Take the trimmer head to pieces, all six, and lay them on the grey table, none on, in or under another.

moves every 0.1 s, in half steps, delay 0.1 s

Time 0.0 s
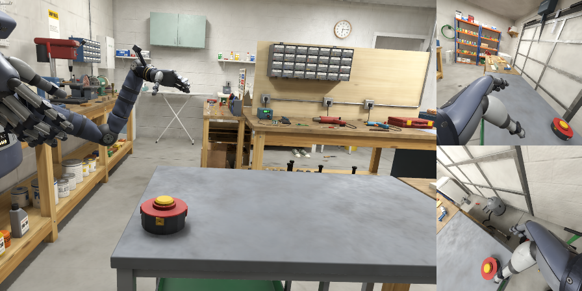C514 R437518370561556556543536417096t515488623i521606624m504606625r487607622l472604602e345527321 L459517523526554420405528488096t515512623i521394624m504394625r487393622l472396602e388571556

hold
Lt500501499i500498499
Lt500508497i500491496m500495498r500498499
Lt499515492i500484491m500490494r500492495l499495497
Lt501520487i500479485m500482487r500485490l499489492
Lt501517487i500484488m500482486r500483488l498483485
Lt500510491i500490490l499487488
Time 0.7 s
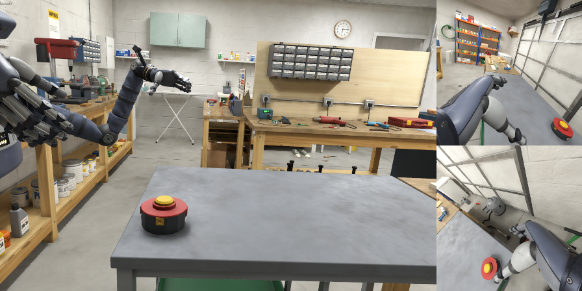C514 R437518370561556556543536417096t515488623i521606624m504606625r487607622l472604602e345527321 L459517523526554420405528488096t515526616i521380618m504383619r487385617l471390599e388571556

Lm500493495r500492494
Lt499501498i500498497r500494495l499496495
Lt500500499l499497496
hold
Ri501500500r500489501l500498501
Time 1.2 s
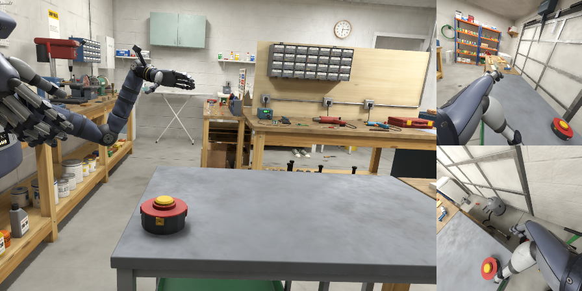C514 R437518370561556556543536417096t515488623i521606624m504606625r487607622l472604602e345527321 L459517523526554420405528488096t515536606i521371607m504370608r487369605l470377586e388571556

Ri502500500m501500500r500458494l502476507
Ri502500500m502500500r502437467l506446496
Rr503451448l507440468
Rl505463455
Rl501490466
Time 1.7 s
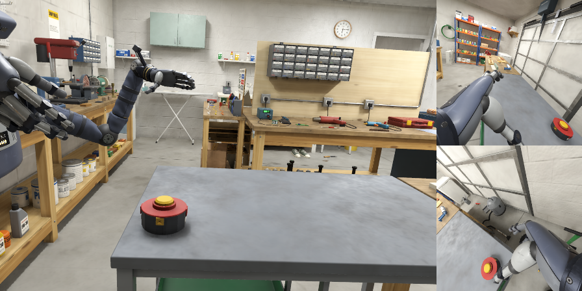C514 R437518370561556556543536417096t515488623i523605624m506606625r489542590l477549597e345527321 L459517523526554420405528488096t515536606i521371607m504370608r487369604l470377586e388571556

Rl500500486
Rt500501500i500498501m500499500r500500495l500501494 Lt500499501i500500501m500501501r500501501l500500499
R508504505500496500500t500509501i500488501m500491500 L508506486501500502500t500495505i500505505m500506505r500505505l501502503
R521510511497490499500t500511501i500486501m500488500 L519516465502502503500
R534518517496484500500t500514501i501489500m500488500 L533528442505502504500t500496504i500505504r500505504
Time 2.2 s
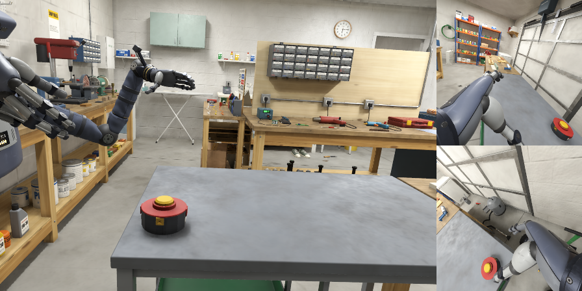C514 R438519370560556557544536418096t515491624i523601626m506603625r490540567l478539560e346527321 L459518522526554420405527488096t515535608i521372609m504371610r487370606l470379588e389571555

R544524522493480500500t500513500i501490500m500488500 L544536426506502506500t500499500i500502501m500501500
R549528526493478500500t500513500i500489500m500488500 L544540419507504507500t500495503i500504502m500502501
R547528527494476499500t500513500i500489500m501488500 L540540417507504507500t500499500i500501500m500501500
R546528528494474499500t500512500i500489500m501488500 L535540415506502506500t500498501i500502501m500501501e513502471
R544532529493476500500t500510500i500488500m500488500 L531542413506502506500t500496502i500503502m500502501e510500478
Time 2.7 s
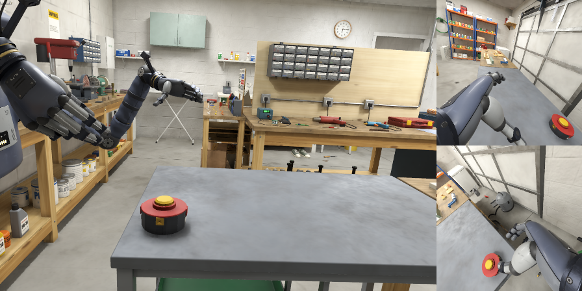C514 R449525376549560564559531426055t515512624i524581626m506583625r490540566l479539560e355529321 L470528502520560423403522492096t515529612i521378613m504376614r487375610l471380589e393572546

R541534529492476498500t500509500i500487500m500488500 L528544415506502506500t500495503e509496488
R540534527493476497500t500509500i500486500m500488500 L525544414504502507500e510492489
R537534529494476499500t500510500i500487500m500488500 L520540415504502507500t500505497i500497498m500498499e510482496
R533534531493476500500t500510500i500493500 L517540412506504506500t500506497i500495497e511472503
R530538531493476500500t500510500i500496500m500494500 L512544413506504506500t500505498i500496498e513470499
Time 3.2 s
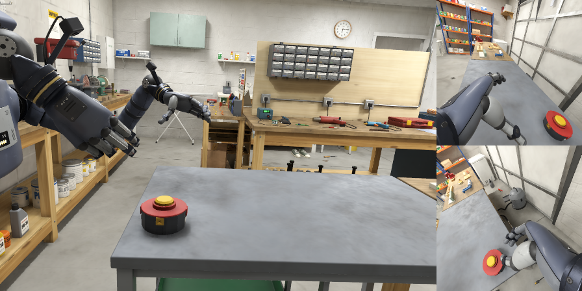C514 R460535384533564570575526440020t515527625i524561626m507564626r490540566l479539560e366534323 L477540478514565425401516496096t515526614i521380614m504378614r487375610l471380589e396570542

R528540530493476500500t500504500m500496500 L509548415506502506500e515486479
R525540529493476500500i500498499m500499499 L503548414506502506500e514502458
R522540529494476499500t500502500i500500499m500499500 L497548411506502506500e514508447
R519538528494476499500t500502500 L493550413504502507500e512510446
R518538526493476500500i500501500 L491552412507504507500
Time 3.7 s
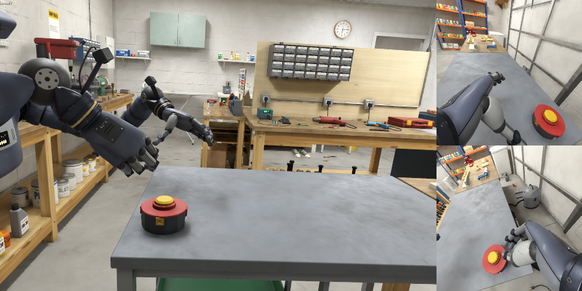C514 R467546393517569571587523457007t515535625i524556625m506558625r490540566l479539560e376539326 L478553454508570429401511500096t515531612i521376612m504376613r487375610l471380589e400567534

R518540526493476500500 L487552414507504507500
R518540526492476498500 L483550414507502507500e509496457
R514536522494478499500 L481544423506502506500e513476476
R509530518496482500500 L485536437505502504500e514468484
R505518511497490499500 L489524460502502503500e509476492
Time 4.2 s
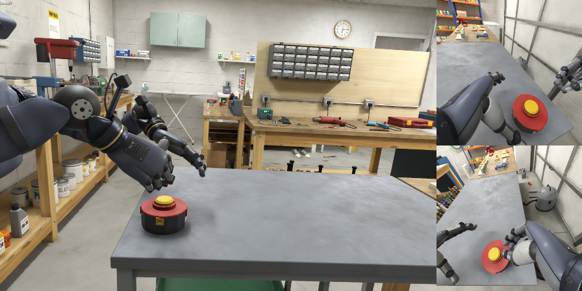C514 R471557399501573568595520477006t515537625i524557625m506557626r490540566l479539560e384544329 L474567431500575434400504503096t515531612i521376612m504376613r487375610l471380589e403566522

R501508506 L495510484
hold
R498498501
L498500501
hold
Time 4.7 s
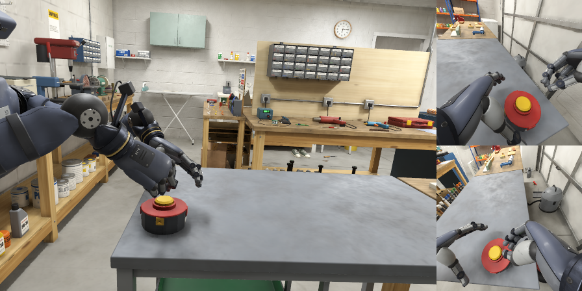C514 R472559401498574567596520481006t515537625i524557625m506557626r490540566l479539560e385545330 L472570426499575434400502504096t515531612i521376612m504376613r487375610l471380589e404563521

R500502504 L501502497
R500508519 L500516488e504492495
R500516538 L500530477e506486494
R499524552 L501540467e506482491
R499530557 L500544462500498500500e508480483
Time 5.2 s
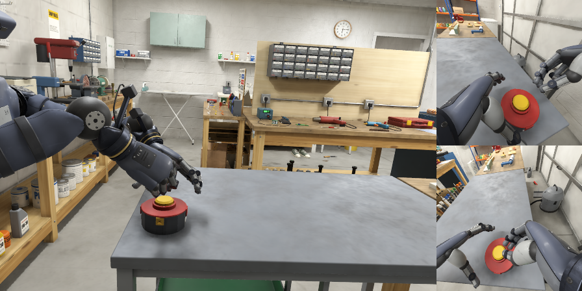C514 R472562406498574567596520481006t515537625i524557625m506557626r490540566l479539560e387547331 L472575422499575434400502504096t515531612i521376612m504376613r487375610l471380589e405562520

R499536545 L502538466e506484480
R500536526 L502530473e506484482
R498530513 L501516486
R499522506 L500504496
R498518501
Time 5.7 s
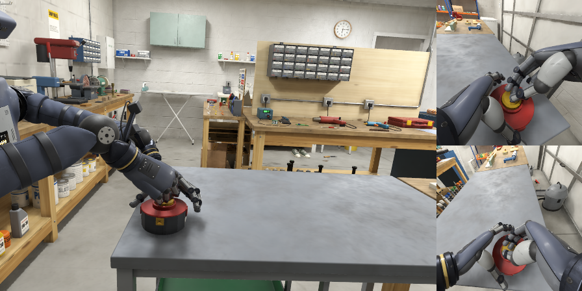C514 R472570415498574568596520481006t515537625i524557625m506557626r490540566l479539560e391551334 L473583415499576434400502503096t515531612i521376612m504376613r487375610l471380589e406557516

R498518501
hold
Rm500504502
Rm500506503
hold
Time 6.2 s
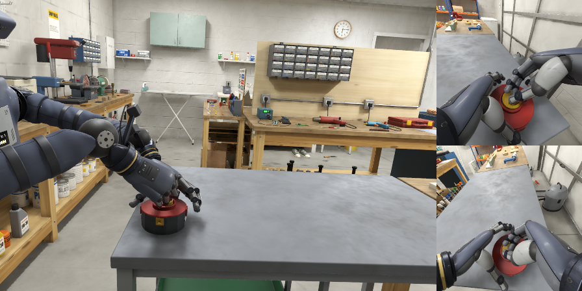C514 R472571415499573568596519481003t515537625i524557625m506553623r490540566l479539560e390551334 L473583415499575434400502503096t515531612i521376612m504376613r487375610l471380589e406558516

Rm500508504
R500514500m500508505
R502516499m500509505
Rm500510505
hold
Rm500511506
Rm500512506
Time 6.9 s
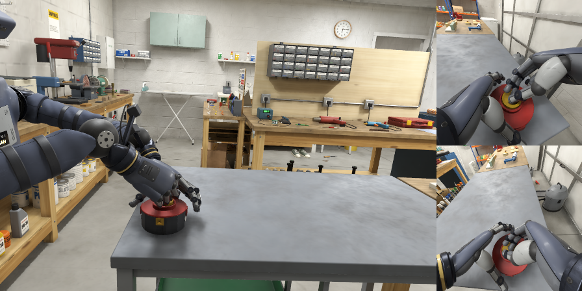C514 R472571415499573568596519481004t515537625i524557625m506553623r490540566l479539560e390551334 L473582415499575434400502503096t515531612i521376612m504376613r487375610l471380589e406558516

Rm500513506 Lt500495503i500506504m500504504r500505504l501504504
Rm500514507 Lt500489507i500512509m500511509r500512509l501510509
Lt500488507i500512508m500512508r500512508l501510509
Rm500515507 Li500513508m500513508r500513507l500511508
Lt500498501i500507504m500507503r500506503l500509506
Rm500516507 Lt500509495i500501500m500505502r500505502l500505503
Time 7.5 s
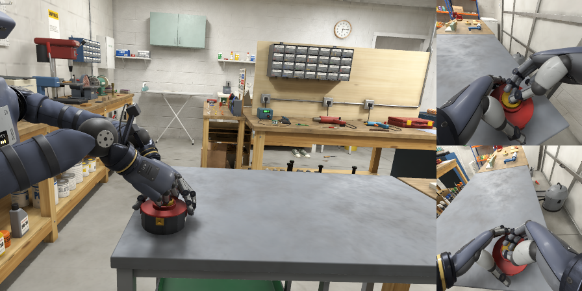C514 R472571415499573568596519481004t515537625i524557625m506554624r490540566l479539560e390551334 L472582415500575434400502503096t515520619i521389622m504390624r487391620l472393600e406558516

Lt500503498i500505502m500502500r500506501l500504503
Rm500517507 Lt500493502i500510503m500504501
Lt501482506i499513504m500506501
Rm501518507 Lt501482506i499514504m500506501
Lt500486504m500506501
